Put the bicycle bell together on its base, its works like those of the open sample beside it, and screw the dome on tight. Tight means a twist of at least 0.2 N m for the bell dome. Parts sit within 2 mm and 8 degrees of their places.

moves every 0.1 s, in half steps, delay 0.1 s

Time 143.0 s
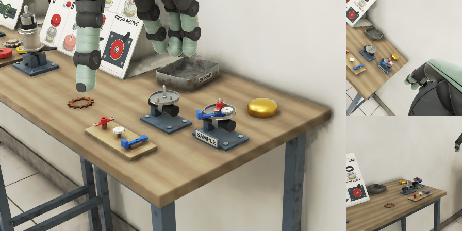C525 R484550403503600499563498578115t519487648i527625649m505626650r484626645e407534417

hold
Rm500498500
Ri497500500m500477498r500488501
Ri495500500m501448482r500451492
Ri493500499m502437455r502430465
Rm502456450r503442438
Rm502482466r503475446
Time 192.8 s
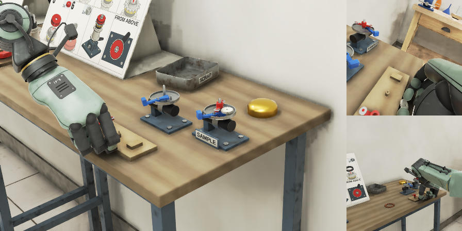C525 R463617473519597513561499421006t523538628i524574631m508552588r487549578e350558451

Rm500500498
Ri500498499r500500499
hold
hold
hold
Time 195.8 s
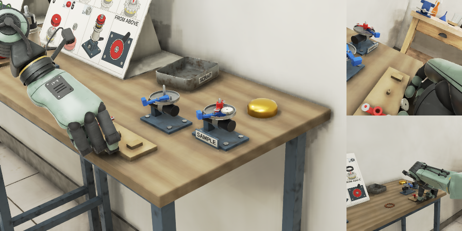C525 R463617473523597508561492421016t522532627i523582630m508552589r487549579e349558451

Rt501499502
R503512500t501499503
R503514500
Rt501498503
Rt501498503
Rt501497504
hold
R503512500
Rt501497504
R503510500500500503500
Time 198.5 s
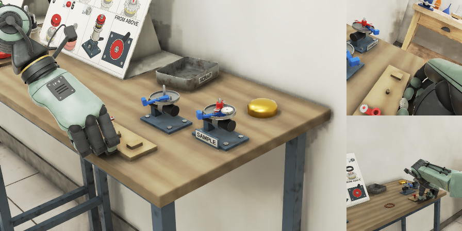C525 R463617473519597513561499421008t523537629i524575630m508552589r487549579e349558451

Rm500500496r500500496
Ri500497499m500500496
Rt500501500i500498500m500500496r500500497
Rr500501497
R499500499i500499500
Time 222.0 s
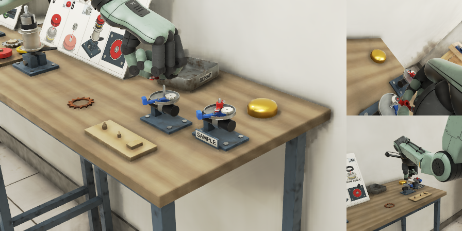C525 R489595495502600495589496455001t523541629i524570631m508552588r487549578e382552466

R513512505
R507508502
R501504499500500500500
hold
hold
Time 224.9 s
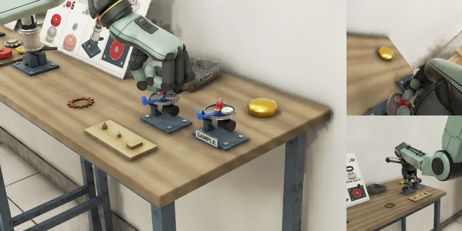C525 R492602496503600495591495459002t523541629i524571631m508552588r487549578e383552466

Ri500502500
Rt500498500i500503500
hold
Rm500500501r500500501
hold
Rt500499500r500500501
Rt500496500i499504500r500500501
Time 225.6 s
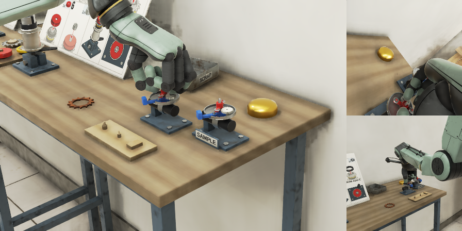C525 R492602496503600495591495459006t522538629i524574631m508552589r487549579e383552467

Rt500496500i499505500m500500501
R500498500
hold
hold
hold
R500492500
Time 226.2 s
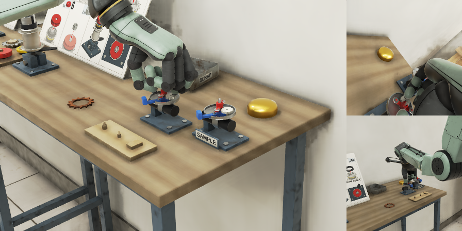C525 R492602496503600495591495459013t522534629i523579631m508552590r487549579e383552466

R500482500
R501472501
R507466502
R517460503500496500500
R525458504500494500500
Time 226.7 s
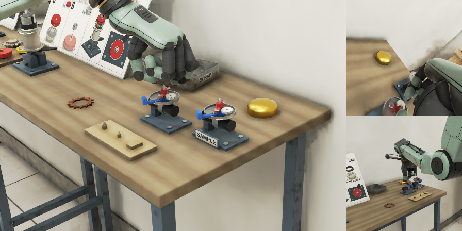C525 R492596496503600495591495459013t522534629i523579631m508552590r487549579e384552467

R537460504500492500500
R548464504500488503500
R554474507500488503500
R556480510500488500500
R558486509500488500500
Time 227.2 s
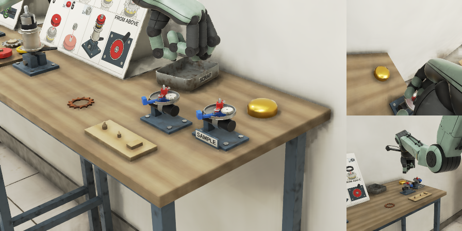C525 R503586498502600496595497468013t522534629i523579631m508552590r487549579e394547470

R558490509501488501500
R558494509501488499500
R558498509501488499500
R558500509500488500500
R559500510500488500500
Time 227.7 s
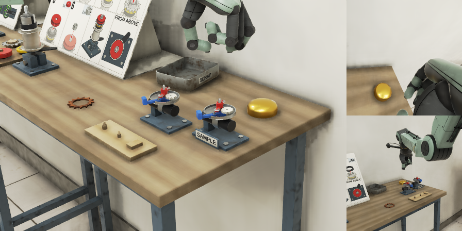C525 R519584500502600496598498479013t522534629i523579631m508552590r487549579e409539472

R558502509501488499500
R554504507501490499500
R545504507501490499500
R535502505501492499500
R525504504501494499500
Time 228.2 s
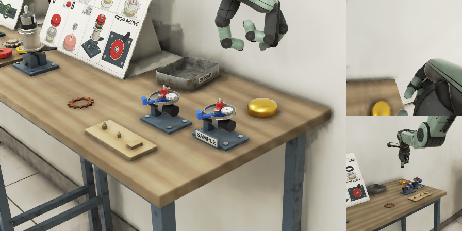C525 R535585502501600496600499490013t522534629i523579631m508552590r487549579e423527474

R518504502
R510500502
hold
hold
hold
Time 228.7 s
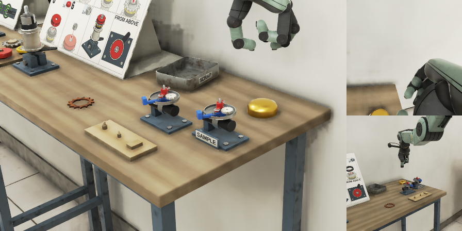C525 R539585503501600497600498493013t522534629i523579631m508552590r487549579e427522474

Rt500499501i500501502
Rt500492510i500511512m499501514
Rt500476519i501528519m498512537
Rt499464517i505538514m499546554
Rt500464507i507528505m501562543
R500500500t498478500i506512500m502551519
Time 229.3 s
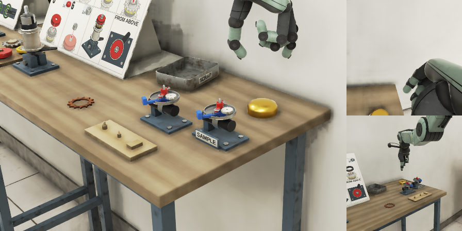C525 R539585503502600497600498493059t522510648i524609651m506567631r487549579e427522474

Ri503506499m501529502
Rt498497499m500515499
Rm500508500
hold
hold
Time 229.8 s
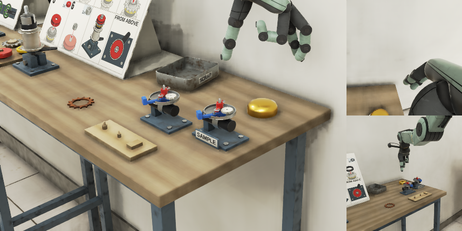C525 R539585503502600497600498493115t520488648i530623650m508625650r487549579e427522474

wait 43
R500502500
R500514500e500514500
R500530500e500532500
R500544500e500542500
R500550500e500542500
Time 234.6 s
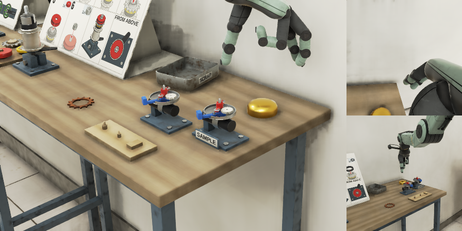C525 R539589503502600497600498493115t520487647i530623650m508626650r487549579e427525474

R500548500e500540500
R500542500e500538500
R500534500e500538500
R500524500e499540499
hold
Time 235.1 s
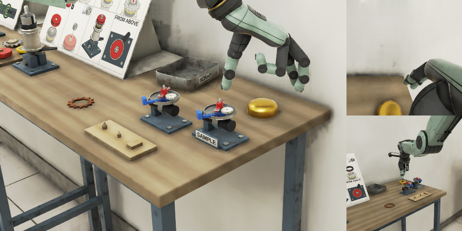C525 R539602503502600497600498493115t520487647i530623650m508626650r487549579e427537474

hold
hold
R497502500
hold
hold
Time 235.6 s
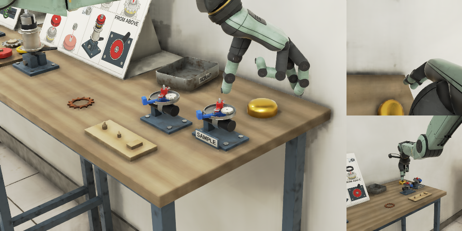C525 R539603503502600497600498493115t520487647i530623650m508626650r487549579e427539474

hold
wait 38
R500504500t500502501i501500500m500498500
R500508500t500506501i501499500
R501510501t500506501i500496500m500495500
R501512501t500506501i500496500m500494500
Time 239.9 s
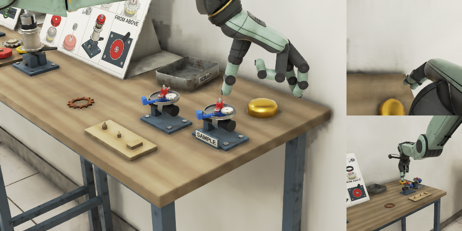C525 R539604503501600497600498493114t520490648i531621650m508624650r487549579e427539474

R500516500t499505500i500496499m500492500
R500516500t499506500i500497498
R501516501t500508500m500494500
R500518500t500504500i500496499m500494500
R500518500t500506500i500493500m500492500
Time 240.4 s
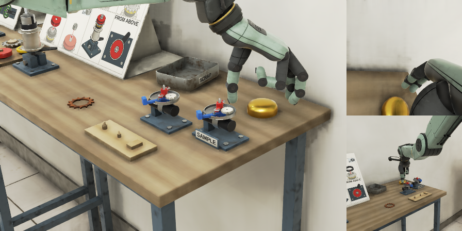C525 R539608503501600497600498493094t519500649i530611650m508615650r487549579e428538475

R500514500t500504500i500492500m500491500
R500510500t500504500i500497500m500495500
R500508500t500504500i500497500m500495500
R500504500
Rt500500499i500501500m500499500
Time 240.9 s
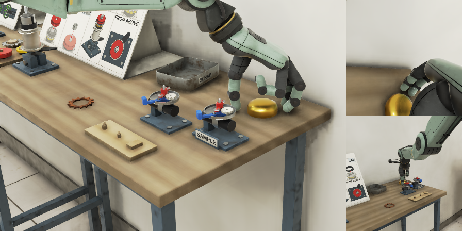C525 R539612503501600497600498493078t519507649i530604650m508604650r487549579e429537475

Rt500504500i500499500m500498500r500500499
Rt500501500i501500500m501500500r500499500
Rt500503501i501500500m500499500
R500502500t500501500m500499500r500500501
Rt500505500i500497500m500495500
Rt500507500i500493500m500495500
R500500500t500504500i500490500m500495500
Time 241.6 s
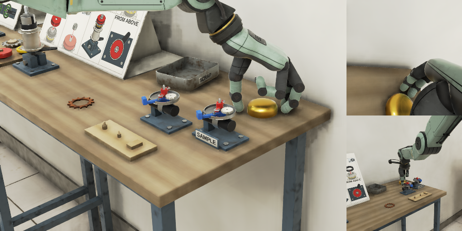C525 R539612503502600497600498493070t520512649i531602650m508600650r487548580e429537475

Rt500504500i500496500m500495500
Rt500503500i500496500m500495500
Rt500503500i500497500
Rt500499500i500498500m500499500
Rt500503499i499498499m500498499r500500499
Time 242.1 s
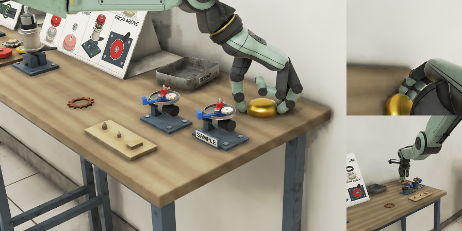C525 R539612503502600497600498493056t520518649i531593650m508593650r487548580e429536475

Rt500508499i499497499m500496499r500500496
Rt500511499i499496499m500496499
Rt500509499r500500496
Rt500510499i500494500m500494499r500500497
Rr500500497
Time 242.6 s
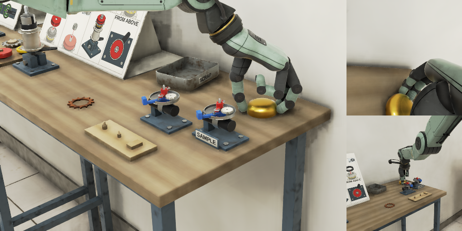C525 R539612503502600497600498493054t520519649i530592650m508592650r487549575e429537475

Rr500500497
Rr500501497
Rt500508499i500496499m500496499r500501497
R500498500t500507499r500501497
R500494500t500506499i499497499r500501498
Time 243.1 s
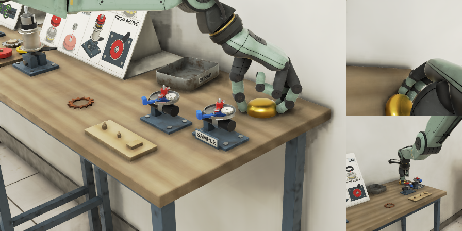C525 R539612503502600497600498493054t519519649i531591650m508591650r487550570e429537475

R500490500t501507500r500502498
R500488500t501510499i499496500
Rt501511499m500496499
hold
Rt500510499
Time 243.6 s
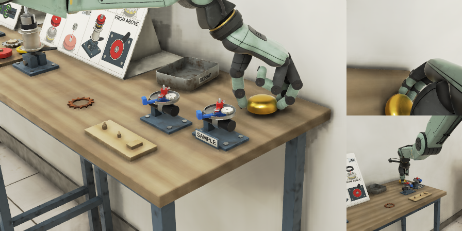C525 R539610503502600497600498493054t520519649i531592650m508591650r487552568e429537475

Rt500509499
R500498500t500508499
R499492501t500507499i500496499
R497486500
R496482498i500497500m500497500
R493478498t500510499i500496500m500496500
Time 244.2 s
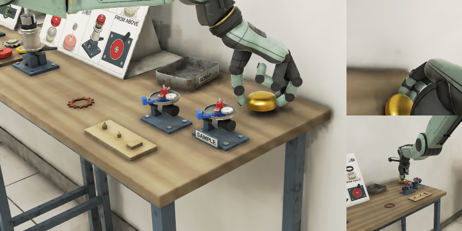C525 R539608503502600497600498493054t520518649i531591650m508591649r487552568e428538475

R487470498t500511499m500495499
R482464498i499495499m500494499
R476464495t500509499m500495499
R470464495t500508499i499496499
R463466493t500507500m500496499
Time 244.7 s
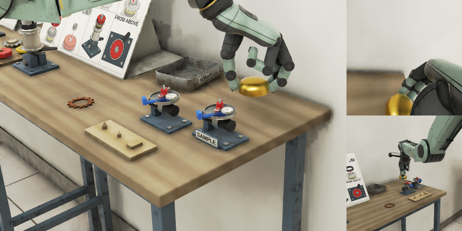C525 R534599502502600497600498493053t519519648i531591650m508591650r487552568e423544473

R459470495
R456472494t500508499
R455474496i500497500
R453478494
R452480493
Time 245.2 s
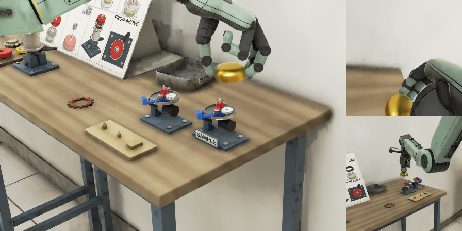C525 R522591501503600497600497493054t519518649i531591650m508591650r487552568e413553471

R452482493t500509499i500496500
R451486494
R451488494
R451490494500502503500t501508499
R451494494t501507499i499497499r500500501
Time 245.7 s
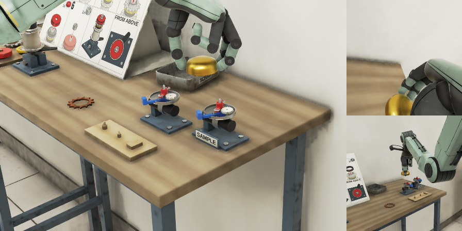C525 R509587499502600497600497493054t519519648i531591650m508591650r487552568e403560469

R451498491r500499501
R451502491499500501500t500506500r500499502
R452508493t500509499i500496500
R461518496t500511499i500495500m500495499r500500499
R472526496r500501498
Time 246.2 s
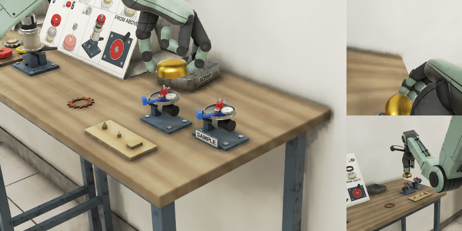C525 R495587497502600497600498492054t520518649i531591650m508591650r487551570e392566466

R483528497t500510499
R492526500t500508499i499496499m500496499
R496522501t500507499i499497499
R499514501t500507500r500500501
R500506500i500497500
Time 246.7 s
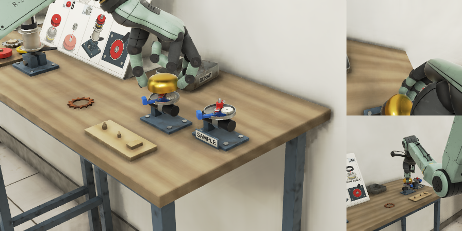C525 R491594496501600497600498492054t520518648i531591650m508591650r487552568e386568465

R500502500t500510499i500496500
Rr500500499
Rt500509499
Rt500507499i499497499
R500500500501500501500t500506500i499497500m500497500r500499501
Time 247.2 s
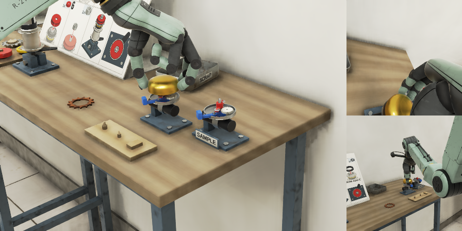C525 R492595496501600497600498492053t520519649i531591650m508591650r487552568e386569465

R501502501r500499502
R501504501501500501500t500508499i500497500m500496499
R500504500t500507499
R500504500t500505499m500497499r500500501
R500504500i500498500r500500502
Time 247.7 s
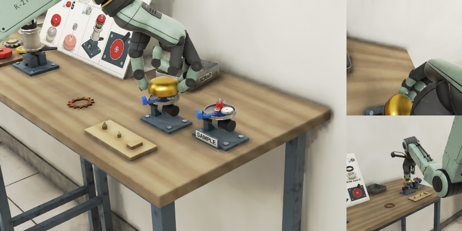C525 R492596497500600498600500492054t520518649i531591650m508591650r487551570e386568465

R500504500
R499504499t501508499
Ri499497499
R500500500m500496499r500500499
hold
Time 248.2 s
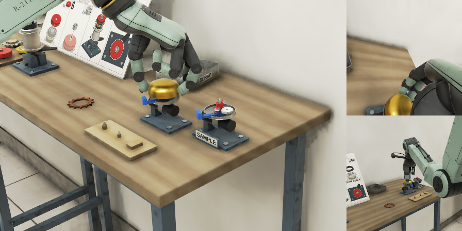C525 R492597496500600498600500492054t520519648i531592650m508591650r487551571e386569464

Rt500508499i500496500m500495499r500500498
Rt500510499i500495500r500501498
R500500500r500501498
R500502500
Rt500508499i499496499r500500499
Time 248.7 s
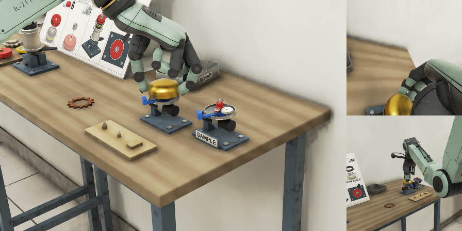C525 R492597496500600498600500492053t520519648i531591650m508591650r487552569e386569464

Rm500496499
Rt500507499i499497499
Rt500507500i500497500r500500501
Rt500509499i500496500m500495499
R499500501t500510499r499500500
Rt500509499r500500499
R499502501t501508499m500496499
R499504501t501507499
Rt501506500i499497500r500500501
hold
Rt501507499r500499502
Rt501507499
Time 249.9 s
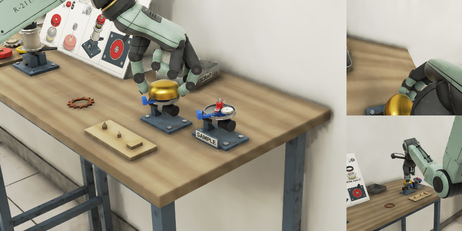C525 R492597496500600498600499492054t519519649i531591650m508591650r487551569e386569464

R500502500499502501500
R500502500499506501500
R499502501500508500500i500496499
R499502501500514500500r500500499
R500502500500520500500
R500500500500524500500t501509499m500495499r500501499
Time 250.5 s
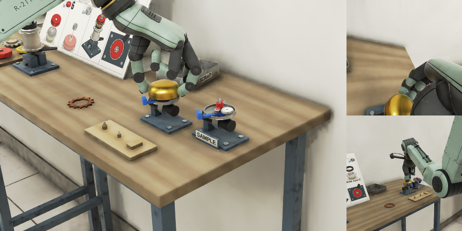C525 R492597497500600497599499485054t519519648i531591650m508592650r487550570e386568465

R499500501500528500500t501510499r500501499
R499500501500532500500i499495500m500494499
R500500500500534500500r500500499
R500500500499536501500
R500500500499536501500t502508499i499496499m500495499
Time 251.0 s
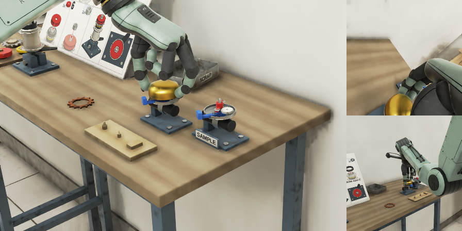C525 R492597497500600498591499458053t519519648i531591650m508592650r487551568e388567469

R499502501500536500500t502507500
R500500500500536500500
R500500500499536501500r500500501
R499500501499536501500t501509499
R499502501500534500500r500501500
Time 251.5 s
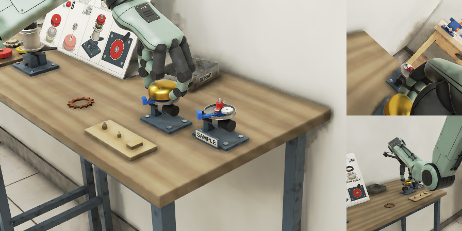C525 R493597496499600498571500429054t520519649i531591650m508591650r487551568e394564474

R500500500500534500500
R500500500500536500500t501508499
R500502500500536500500
R500500500499536501500
R500500500499534501500
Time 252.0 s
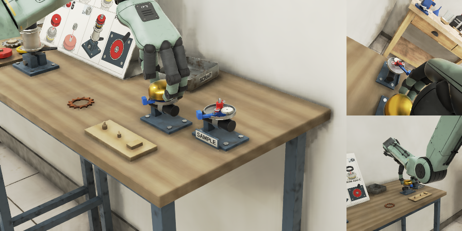C525 R493597496499600499543500410053t520519649i531591650m508591650r487552568e401559479

R501502501500532500500t500509499i500495500
R500500500501530501500m500495499r500500499
R500500500501524501500
R501502501500520500500
R499500501500516500500t501508499i499496499
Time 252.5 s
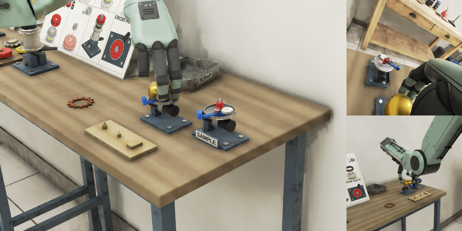C525 R493597496498600500514500401053t519519648i531591650m508591650r487552567e408553483

R499500501500510500500t501507499m500496499r500499501
Ri499497499
Rt501507500
Rt501509500i499495500m500494499
Rt501511499i499494500
Rt501508499i499496500m500495499
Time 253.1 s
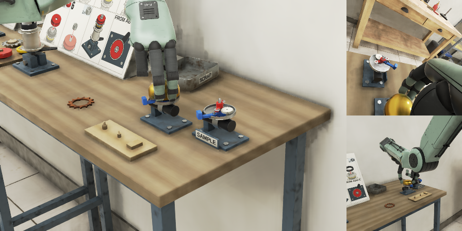C525 R493597496498600500506500400053t520519649i531592650m508592650r487551568e410551484

Rt500502500i500499500m500498500
Rt500499500i500500499m500501500
Rt500499500i500501500
Rt500499500i500501500m500501500
Rt500499500i500501500m500501500
Rt500497500i500503500m500503500
Rt500495500i500506500m500506500r500499503
Rr500499506
Rr500499506
Rr500499506
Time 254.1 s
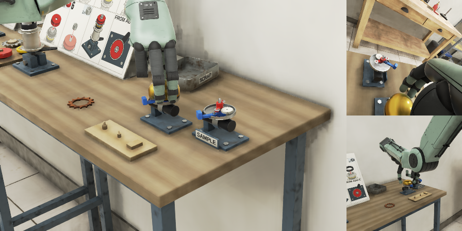C525 R493597496498600500506500400067t520513649i531599650m508599650r487550572e410551484

R500494500499492501500i499500500r500499505
R500490500496484501500r500499504
R500494500497488500500
hold
Rr500500501
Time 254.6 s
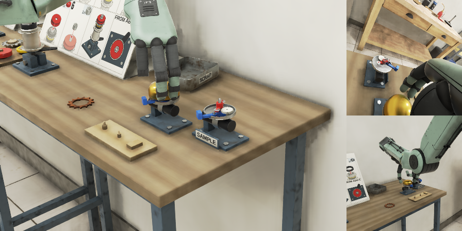C525 R493596496498600498514498401068t520513649i530599650m508599650r487549579e409552484

hold
R500500500500498500500
R500498500500490500500
R500498500500480500500
R499500501500468500500
R499502501500460500500
